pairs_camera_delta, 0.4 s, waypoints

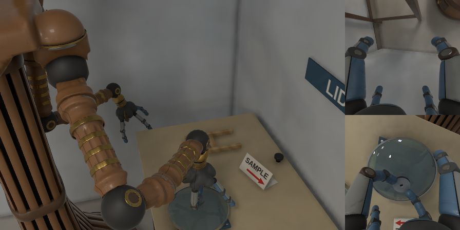R 100 321 1349, 5 82 57, 26 -56 78, 37, tips 0 -32 163, 116 0 177, 0 25 163, -129 0 171. L -212 68 2055, 38 71 59, -49 70 -52, 195, tips 0 110 179, 110 0 179, 0 -110 179, -110 0 179. Base. Camera 1911, -5 -82 -57

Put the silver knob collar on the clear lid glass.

R: position x=+1 y=+8 z=+6 grip=-14 thumb thumb_x=+0 thumb_y=+6 thumb_z=-4 index index_x=+0 index_y=+0 index_z=+0 middle middle_x=+0 middle_y=-9 middle_z=-6 ring ring_x=-1 ring_y=+0 ring_z=+0 | L: position x=+0 y=+0 z=+0 rotation rx=-0.1 ry=+0.0 rz=+0.0 | base forward=+0 left=+0 turn_left=+0.0
